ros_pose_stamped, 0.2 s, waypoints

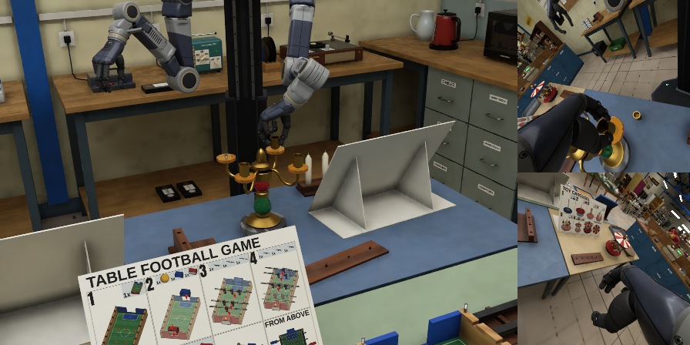R 306 -402 369, 0 0 -100, 88 -47 0, 43, tips 15 17 124, 24 76 125, 7 76 125, -10 41 66, -21 39 59. L 481 98 235, -1 -1 -100, 28 96 -1, 20, tips 14 -29 125, 25 -64 126, 6 -64 125, -10 -43 56, -22 -42 51. Base. Camera 2085 65 811, -92 -1 -39, 0 100 -3
right_pose: {position: {x: 0.3055, y: -0.4015, z: 0.3688}, orientation: {x: 0.858, y: 0.514, z: -0.002, w: 0.001}}
right_gripper: {position: 0.0435}
right_thumb: {thumb_x: 0.0152, thumb_y: 0.0174, thumb_z: 0.1240}
right_index: {index_x: 0.0237, index_y: 0.0759, index_z: 0.1250}
right_middle: {middle_x: 0.0067, middle_y: 0.0760, middle_z: 0.1252}
right_ring: {ring_x: -0.0096, ring_y: 0.0405, ring_z: 0.0663}
right_little: {little_x: -0.0214, little_y: 0.0394, little_z: 0.0592}
left_pose: {position: {x: 0.4809, y: 0.0976, z: 0.2351}, orientation: {x: -0.141, y: -0.990, z: 0.005, w: 0.006}}
left_gripper: {position: 0.0196}
left_thumb: {thumb_x: 0.0143, thumb_y: -0.0291, thumb_z: 0.1247}
left_index: {index_x: 0.0246, index_y: -0.0638, index_z: 0.1255}
left_middle: {middle_x: 0.0060, middle_y: -0.0635, middle_z: 0.1254}
left_ring: {ring_x: -0.0103, ring_y: -0.0429, ring_z: 0.0558}
left_little: {little_x: -0.0218, little_y: -0.0417, little_z: 0.0510}
base: {forward: 0.0000, left: 0.0000, turn_left: 0.000}

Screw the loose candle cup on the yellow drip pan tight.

right_gripper: {position: 0.0433}
right_thumb: {thumb_x: 0.0144, thumb_y: 0.0174, thumb_z: 0.1240}
right_ring: {ring_x: -0.0096, ring_y: 0.0406, ring_z: 0.0664}
right_little: {little_x: -0.0209, little_y: 0.0394, little_z: 0.0584}
left_pose: {position: {x: 0.4798, y: 0.0969, z: 0.2354}, orientation: {x: -0.140, y: -0.990, z: 0.005, w: 0.007}}
left_gripper: {position: 0.0045}
left_thumb: {thumb_x: 0.0149, thumb_y: -0.0432, thumb_z: 0.1207}
left_index: {index_x: 0.0233, index_y: -0.0569, index_z: 0.1235}
left_middle: {middle_x: 0.0060, middle_y: -0.0570, middle_z: 0.1226}
left_ring: {ring_x: -0.0106, ring_y: -0.0424, ring_z: 0.0560}
left_little: {little_x: -0.0214, little_y: -0.0416, little_z: 0.0510}
